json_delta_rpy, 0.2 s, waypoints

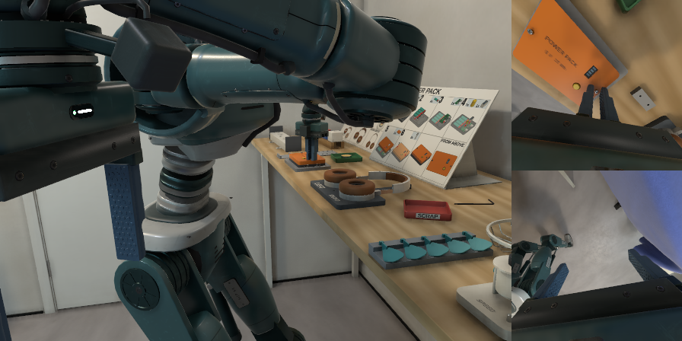R 164 -571 1075, 0 0 -100, 0 -100 0, 110. L 135 614 895, 0 0 -100, 85 -53 -1, 12. Base. Camera 340 -756 1200, -28 93 -24, 96 28 -4

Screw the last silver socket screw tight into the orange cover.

{"right": {"position": {"x": 0.0, "y": 0.0, "z": 0.2}}, "left": {"position": {"x": -0.4, "y": -0.5, "z": 0.1}, "grip": 0.00}, "base": {"forward": 0.3, "left": -0.4, "turn_left": 0.0}}
